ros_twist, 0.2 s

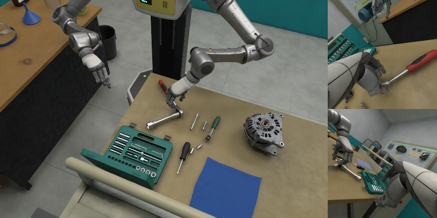R 585 -37 152, 29 47 -84, 49 68 55, 33, tips 13 17 134, 16 85 135, 7 47 80, -11 43 71. L 481 264 59, 0 0 -100, -74 67 0, 34, tips 14 -26 134, 25 -75 136, 6 -76 136, -11 -76 131. Camera 1195 484 993, -55 -22 -80, -38 92 1

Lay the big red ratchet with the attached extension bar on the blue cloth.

right_twist: {linear: {x: 0.000, y: 0.000, z: 0.000}, angular: {x: 0.00, y: 0.00, z: 0.00}}
right_gripper: {position: 0.033}
right_thumb: {thumb_x: 0.000, thumb_y: 0.000, thumb_z: 0.000}
right_index: {index_x: 0.000, index_y: 0.000, index_z: 0.000}
right_middle: {middle_x: 0.000, middle_y: 0.000, middle_z: 0.000}
right_ring: {ring_x: 0.000, ring_y: 0.000, ring_z: 0.000}
left_twist: {linear: {x: -0.007, y: 0.000, z: -0.059}, angular: {x: 0.00, y: 0.00, z: 0.00}}
left_gripper: {position: 0.034}
left_thumb: {thumb_x: 0.000, thumb_y: 0.000, thumb_z: 0.000}
left_index: {index_x: 0.000, index_y: 0.000, index_z: 0.000}
left_middle: {middle_x: 0.000, middle_y: 0.000, middle_z: 0.000}
left_ring: {ring_x: 0.000, ring_y: 0.000, ring_z: 0.000}
